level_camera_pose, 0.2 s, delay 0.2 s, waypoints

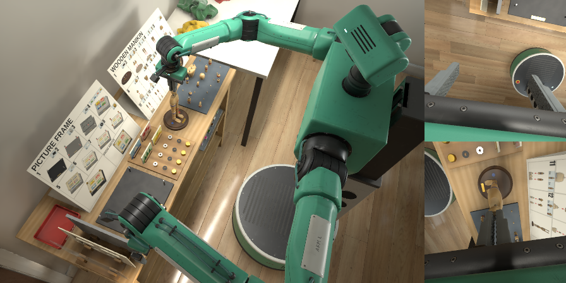R -115 1024 836, 0 100 0, -91 0 41, 4. L -123 886 212, 0 100 0, 36 0 93, 110. Base. Camera 1252, 3 86 50, 100 -4 0
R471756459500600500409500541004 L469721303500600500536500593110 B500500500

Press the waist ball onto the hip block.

R471756459500600500409500540000 L469722303500600500536500593110 B500501500
